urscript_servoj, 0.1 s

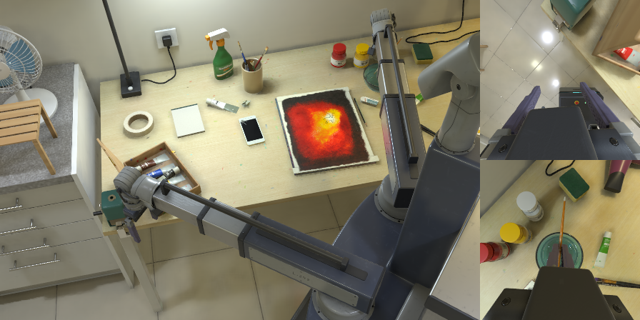R joints 58 136 126 -16 -72 44, 382 -829 888, -6 -40 -92, -99 16 -1, 6. L joints 6 99 123 0 -90 0, 670 232 869, 0 0 -100, 9 -100 0, 80. Torso joints 618. Camera -117 711 2222, 40 -49 -78, -82 -57 -7
servoj([1.0205, 0.136, 0.126, -0.2763, -1.2579, 0.7595]) # right
rq_move(236) # right
servoj([0.1000, 0.099, 0.123, -0.0004, -1.5669, -0.0050]) # left
rq_move(0) # left
set_torso([0.618])

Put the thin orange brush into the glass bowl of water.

servoj([1.0334, 0.140, 0.130, -0.2830, -1.2475, 0.7581]) # right
rq_move(235) # right
